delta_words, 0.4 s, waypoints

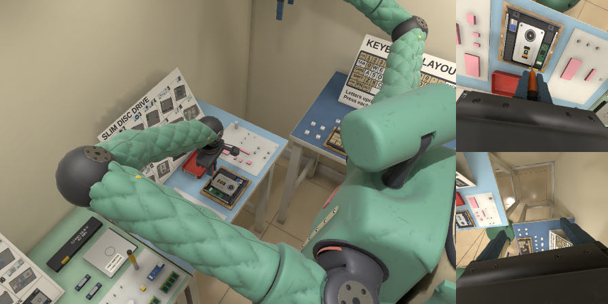R 215 753 1288, 0 100 0, 44 0 90, 110. L -53 1072 782, 0 100 0, -48 0 -88, 15. Camera 1978, 0 78 63, 100 0 0

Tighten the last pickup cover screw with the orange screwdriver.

R right 0 L down 4 ccw 8 close 7
